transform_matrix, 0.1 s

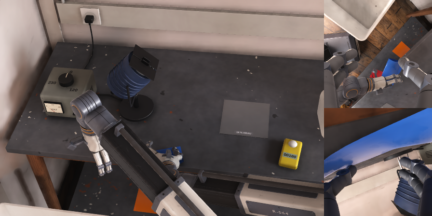R 703 -12 26, 82 -40 -41, 54 79 30, 74, tips 0 -46 146, 12 45 147, -12 45 146. L 633 258 242, 0 0 -100, 99 -16 0, 70, tips 0 45 145, 12 -43 147, -12 -43 147. Camera -282 581 1453, 59 -36 -73, -57 -82 -6
right matrix: -0.203 0.538 0.818 0.703 0.463 0.789 -0.405 -0.012 -0.863 0.297 -0.409 0.026; gripper: 0.074; thumb: 0.000 -0.046 0.146; index: 0.012 0.045 0.147; middle: -0.012 0.045 0.146
left matrix: 0.157 0.988 0.003 0.633 0.988 -0.157 0.001 0.258 0.001 0.002 -1.000 0.242; gripper: 0.070; thumb: 0.000 0.045 0.145; index: 0.012 -0.043 0.147; middle: -0.012 -0.043 0.147

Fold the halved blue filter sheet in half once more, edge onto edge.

right matrix: -0.190 0.583 0.790 0.706 0.463 0.763 -0.452 -0.010 -0.866 0.279 -0.415 0.023; gripper: 0.090; thumb: 0.000 -0.058 0.145; index: 0.012 0.050 0.147; middle: -0.012 0.050 0.146
left matrix: 0.157 0.988 0.002 0.633 0.988 -0.157 0.001 0.258 0.001 0.002 -1.000 0.242; thumb: 0.000 0.045 0.146
